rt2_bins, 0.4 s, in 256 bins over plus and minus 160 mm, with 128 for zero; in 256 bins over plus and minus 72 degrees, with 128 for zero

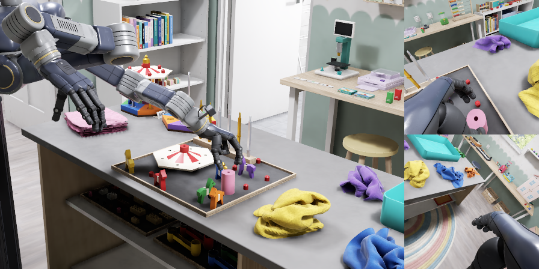R 296 -475 385, 1 0 -100, 94 -34 1, 96, tips 15 -12 123, 21 106 124, 4 106 125, -13 107 122, -28 104 102. L 644 -37 103, 28 -32 -91, -75 -66 0, 54, tips 15 -12 124, 24 -81 125, 7 -81 125, -10 -40 66, -21 -39 60. Base. Camera 599 -1691 816, -2 94 -35, 100 3 2

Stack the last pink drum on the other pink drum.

0 128 128 128 128 128 128 0 128 128 128 128 128 128 128 128 128 128 128 128 128 128 128 127 128 105 128 128 128 136 128 124 128 128 132 128 127 131 128 128 128 128 128 128 128 128 128 128
